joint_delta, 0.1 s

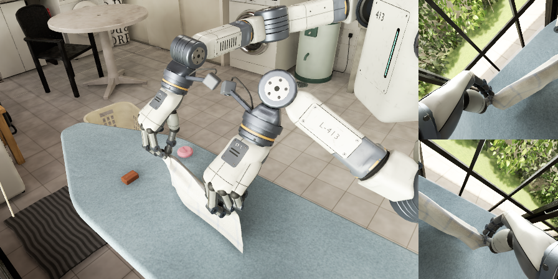R joints 83 -9 -79 32 72 -58 9, 598 100 1015, -5 -3 -100, 83 56 -6, 0, tips 17 43 122, 23 57 124, 6 56 124, -10 43 56, -22 42 51. L joints 40 46 -27 109 30 -104 59, 479 283 1019, -5 -3 -100, -83 -55 6, 0, tips 16 -45 121, 23 -54 124, 6 -55 124, -10 -43 56, -22 -42 51. Torso joints 642. Camera 516 680 1440, -2 -82 -57, -100 6 -5

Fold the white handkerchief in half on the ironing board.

R500500500501500500500500t499506498i499497499m500497499r500500500l500500500 L501499499500500500500501t500495498i499503499m499503499r500500500l500500500
